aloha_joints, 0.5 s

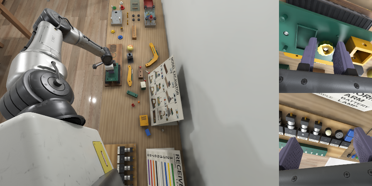R joints -57 2 0 142 0 -85 1, 60 -240 210, -2 -1 -100, 2 -100 1, 94. L joints 25 76 -86 79 84 -29 -13, 251 603 105, 0 0 -100, 33 94 0, 33. Torso joints 615. Base. Head 61 69. Camera 187 49 938, 18 31 -93, 87 -49 0
[0.441, 1.326, -1.506, 1.379, 1.466, -0.507, -0.232, 0.35, -1.002, 0.034, -0.005, 2.479, 0.004, -1.492, 0.015, 1.00, 0.615, 0.000, 0.000, 0.000, 1.058, 1.202]

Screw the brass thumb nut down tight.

[0.456, 1.327, -1.526, 1.383, 1.461, -0.501, 0.960, 0.35, -1.003, 0.034, -0.005, 2.481, 0.005, -1.493, 0.015, 1.00, 0.614, 0.000, 0.000, 0.000, 1.055, 1.201]
